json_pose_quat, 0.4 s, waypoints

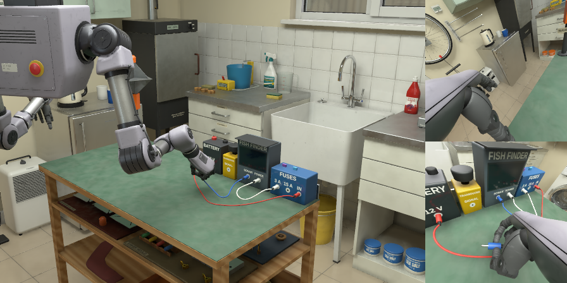R 368 -409 54, 35 28 -89, 15 -96 -25, 1, tips 14 34 108, 22 54 109, 5 45 62, -12 43 56, -28 40 50. L 500 329 188, 11 -13 -99, -83 -56 -2, 96, tips 15 12 123, 26 -105 124, 5 -106 125, -16 -106 122, -40 -102 103. Base. Camera -1200 -834 741, 92 22 -32, 23 -97 0
{"right": {"position": [0.368, -0.409, 0.054], "rotation": [0.136, -0.971, -0.050, -0.188], "gripper": 0.001, "thumb": [0.014, 0.034, 0.108], "index": [0.022, 0.054, 0.109], "middle": [0.005, 0.045, 0.062], "ring": [-0.012, 0.043, 0.056], "little": [-0.028, 0.040, 0.050]}, "left": {"position": [0.500, 0.329, 0.188], "rotation": [0.031, 0.881, -0.466, 0.080], "gripper": 0.096, "thumb": [0.015, 0.012, 0.123], "index": [0.026, -0.105, 0.124], "middle": [0.005, -0.106, 0.125], "ring": [-0.016, -0.106, 0.122], "little": [-0.040, -0.102, 0.103]}, "base": [0.000, 0.000, 0.000]}

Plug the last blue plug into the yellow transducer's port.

{"right": {"position": [0.398, -0.427, 0.057], "rotation": [0.114, -0.957, 0.171, -0.204], "gripper": 0.000, "thumb": [0.019, 0.048, 0.102], "index": [0.021, 0.043, 0.103], "little": [-0.027, 0.039, 0.051]}, "left": {"position": [0.501, 0.329, 0.188]}}
